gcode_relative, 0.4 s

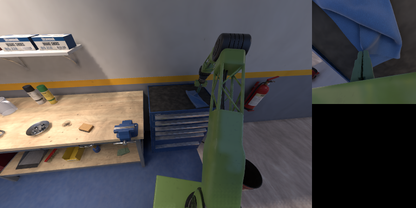R 982 -108 1002, 0 1 -100, -2 100 1, 1. Base. Head 8 42. Camera 23 206 1652, 74 10 -67, 14 -99 0

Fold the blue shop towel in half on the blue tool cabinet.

G91 G1 X32.3 Y23.2 Z16.1 A-0.1 B-0.1 C16.6 S0.0
